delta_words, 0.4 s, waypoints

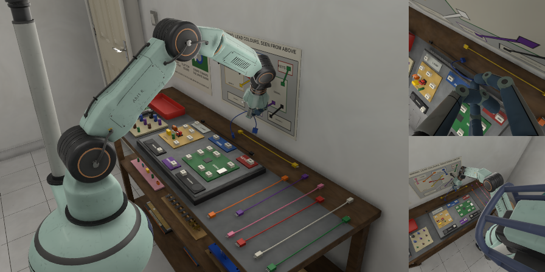R 143 595 1210, -7 87 48, 48 46 -75, 12, tips 0 28 102, 7 -1 142, -6 -1 141. Base. Camera 758, -4 49 87, 100 8 0

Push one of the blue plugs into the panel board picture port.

R right 29 down 35 near 45 tipaway 0 close 2t500500499i489498494m511499494 B500500500
